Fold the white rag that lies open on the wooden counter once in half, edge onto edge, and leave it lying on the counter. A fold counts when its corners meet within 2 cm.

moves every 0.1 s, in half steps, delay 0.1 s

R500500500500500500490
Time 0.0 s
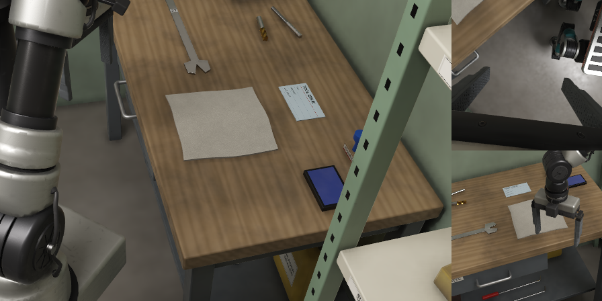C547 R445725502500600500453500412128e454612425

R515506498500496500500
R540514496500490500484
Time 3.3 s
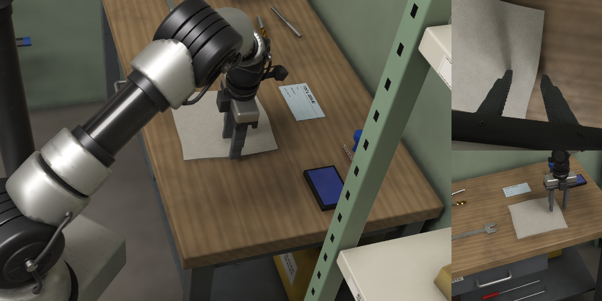C547 R524763496498600507524507403051e500639425

R500514500
R500514500
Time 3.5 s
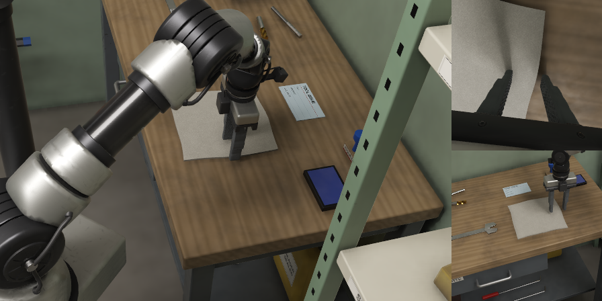C547 R524764496499600507525507403051e500639425

R500514500
R500514500e509512499
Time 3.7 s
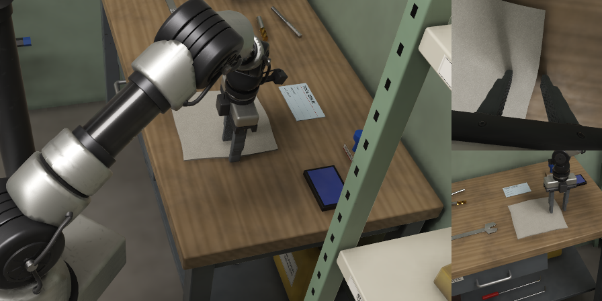C547 R524765496499600507525507403051e500640425

R500516500
R500516500
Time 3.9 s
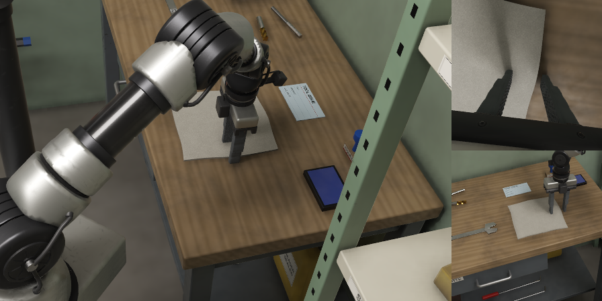C547 R524766496499600507525507403050e501641425

R500500500
hold
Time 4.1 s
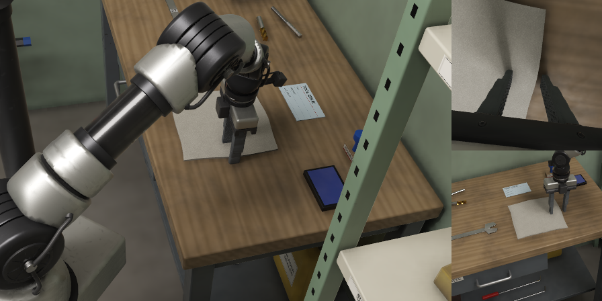C547 R524766496499600507525507403050e501641425

hold
hold
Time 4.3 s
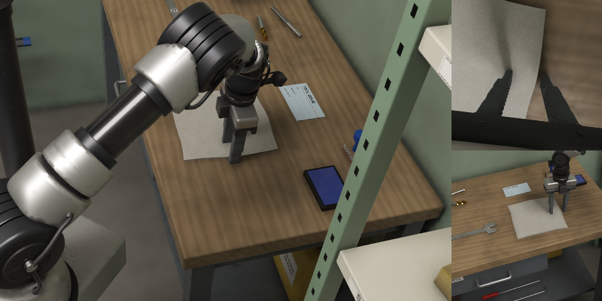C547 R524766496499600507525507403050e501641425

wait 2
R500502500
R500506500
R500508500500500500492
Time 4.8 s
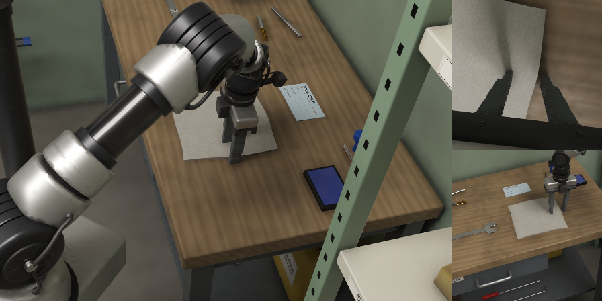C547 R524766496499600507524507403050e501641425

R500508500
hold
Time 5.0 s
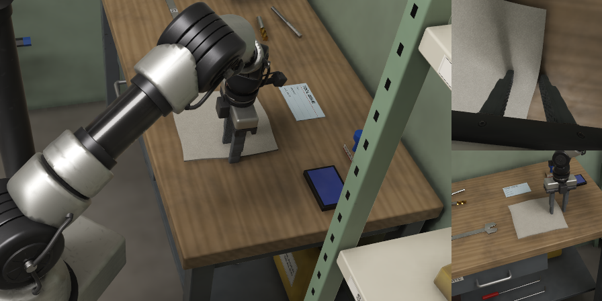C547 R524766496499600508524508403043e501641425

R499508498498500501497
R499510498
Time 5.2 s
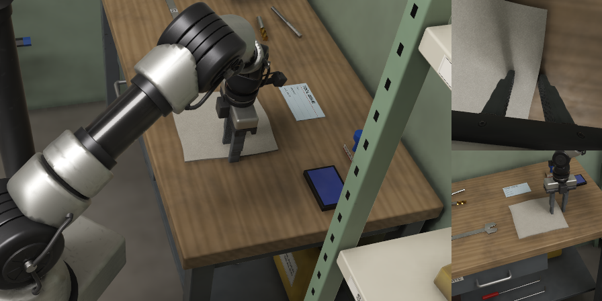C547 R524766496499600508524508403041e501641425

hold
R499512498498500501493
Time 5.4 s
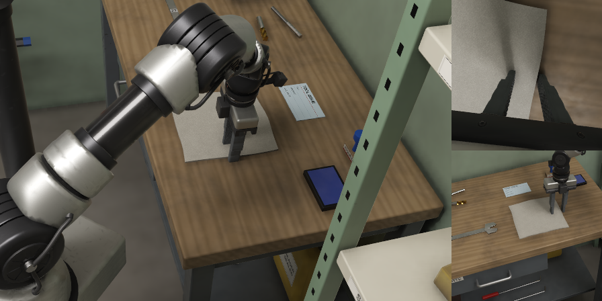C547 R524766496498600508524508403041e501641425

hold
hold
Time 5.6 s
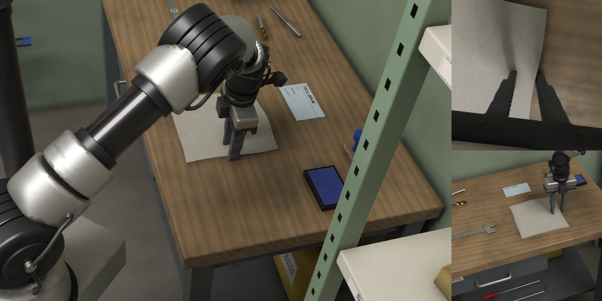C547 R524766496498600508524508403036e501642425

hold
R500512496497500499490
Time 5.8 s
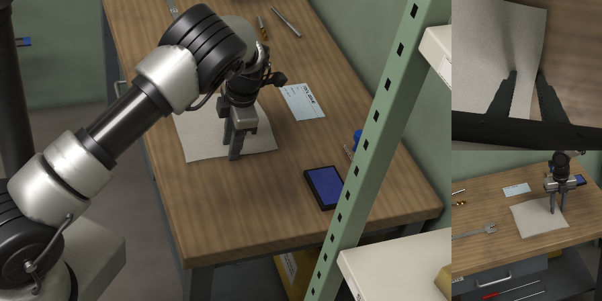C547 R524766496498600508524508403036e501642425

hold
R500514496497500499490
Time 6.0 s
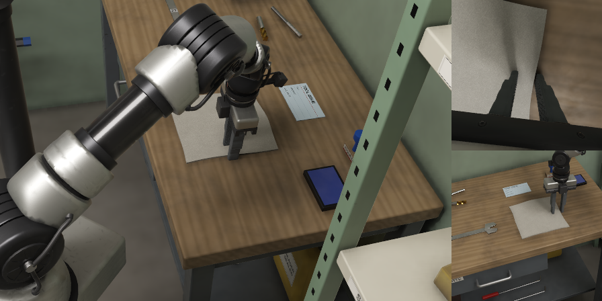C547 R524766496498600508524508403031e501642425

R500514496497500499490
R501512497497500499490
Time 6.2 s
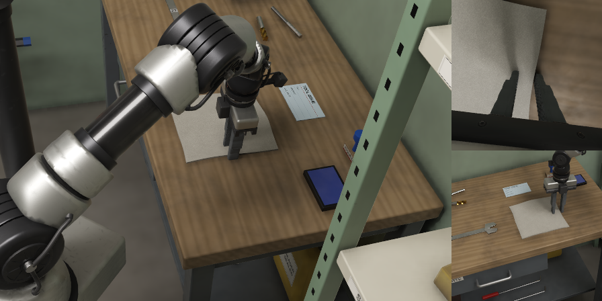C547 R524766496498600508524509403029e501641425

R501512497497500499490
R499512498497500499490
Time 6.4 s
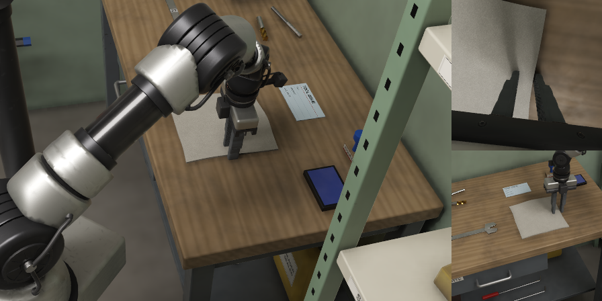C547 R524766496498600508524509403027e501641425

R499512498497500499490
R499512498497500499490
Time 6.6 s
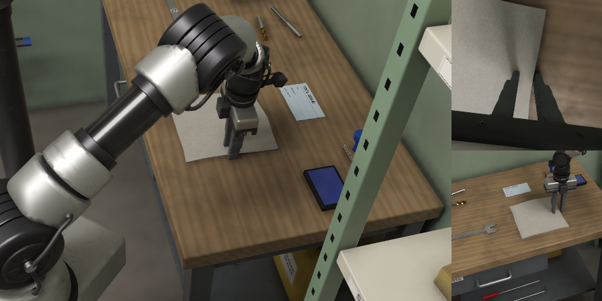C547 R524766496498600508524509403026e501641425

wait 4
R499512498496500500500
hold
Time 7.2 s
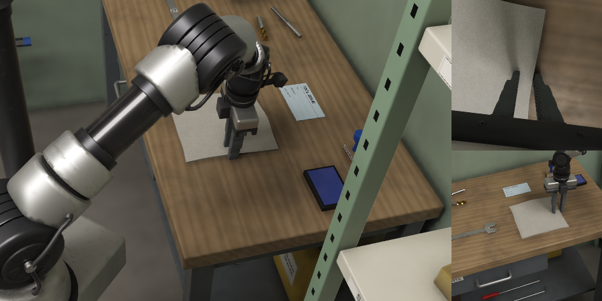C547 R524766496498600508524508403025e501641425

hold
R497510499
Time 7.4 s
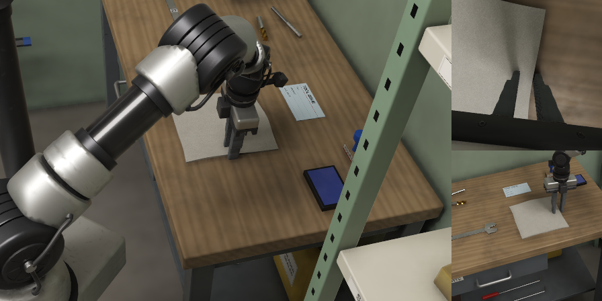C547 R524766496498600508524508403025e501642425

R497506499
R497502499
R497496502
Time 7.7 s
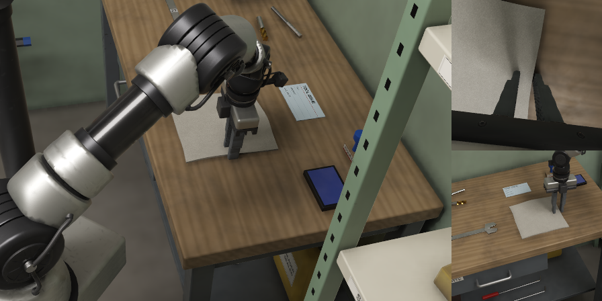C547 R524766496498600507524508403024e501642425

R497488507500500500490
R498480511503500501490
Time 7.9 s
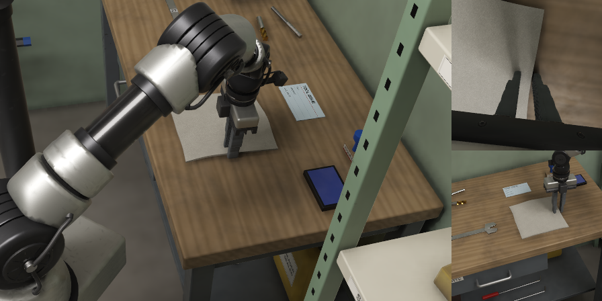C547 R524765496498600507524507403017e501641425

R497474514504500502491
R496472519504500502493
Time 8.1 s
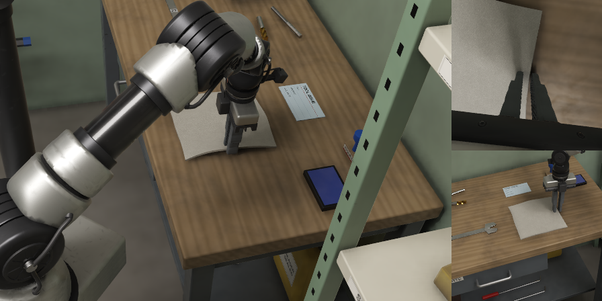C547 R523763497498600508524508403010e501641425

R495472525506500501495
R492472531506500501500
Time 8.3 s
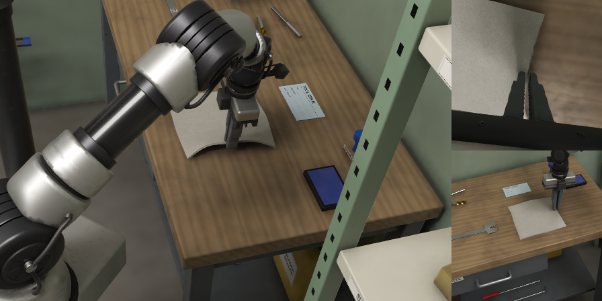C547 R523760499497599510524510403006e500639424

R492472531506500501500
R493468523
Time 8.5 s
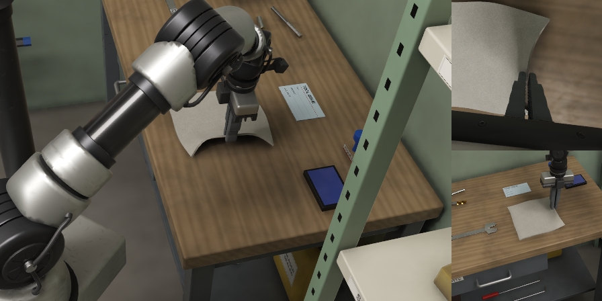C547 R522758501497599511524511404005e500639424

R495462515
R497456514500500500490
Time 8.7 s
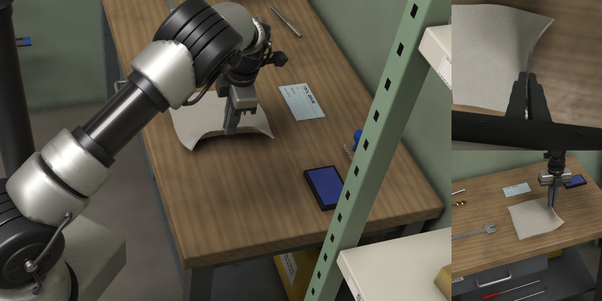C547 R522756503497599512524512404005e499638424

R494452520
R492452529
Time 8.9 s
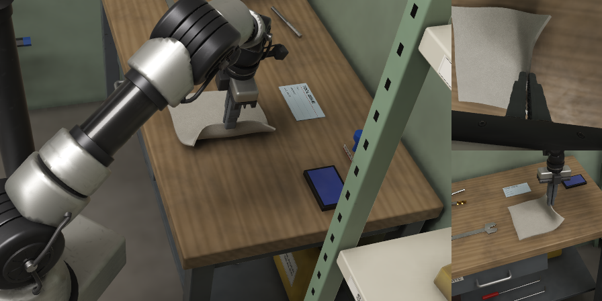C547 R522752504497599512524512404004e498637424

R489454535
R489464535
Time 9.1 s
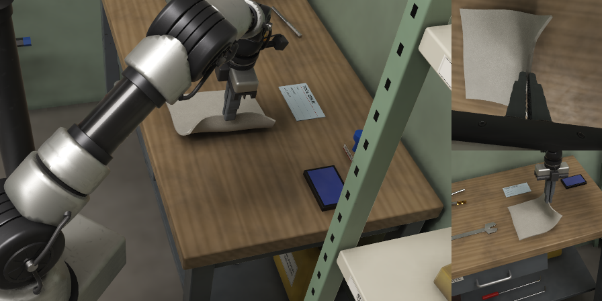C547 R521747506497599512524512404004e497636425

R490474533
R495484522
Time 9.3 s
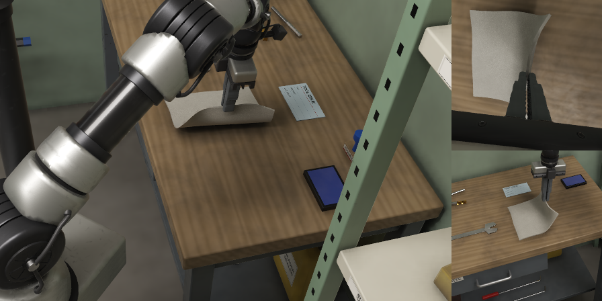C547 R520744510497599511524512404004e495636427

R497492514
hold
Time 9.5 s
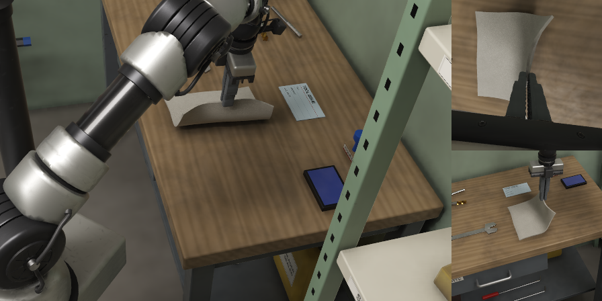C547 R519743512497599512524512404004e495637427

R499500503
hold
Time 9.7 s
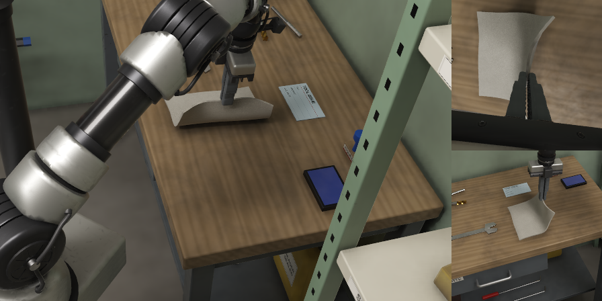C547 R519743512497599512524512404004e495637428

hold
hold
hold
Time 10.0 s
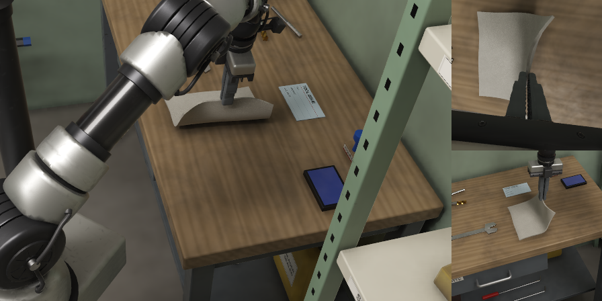C547 R519743512497599512524512404004e495637428

hold
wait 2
R489490524503496501500
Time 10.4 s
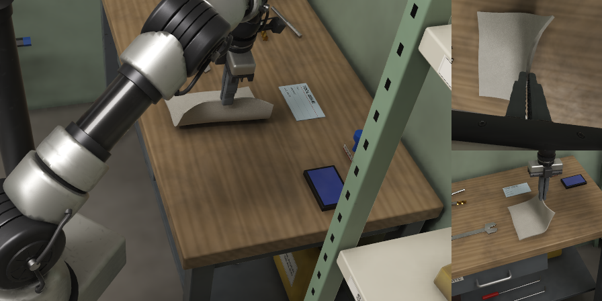C547 R519743512497599512524512404004e495637428

R481482548506492501500
R474488567508492502500
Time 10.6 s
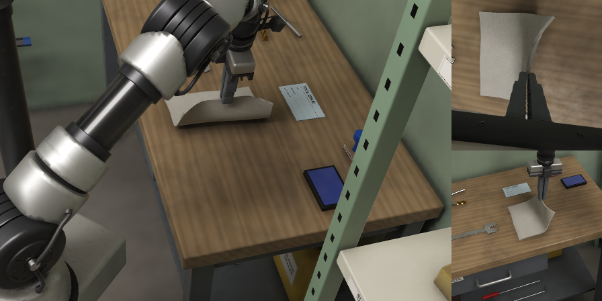C547 R518741515496599513526513404004e494638429

R477502572510496501500
R479518568511498502500
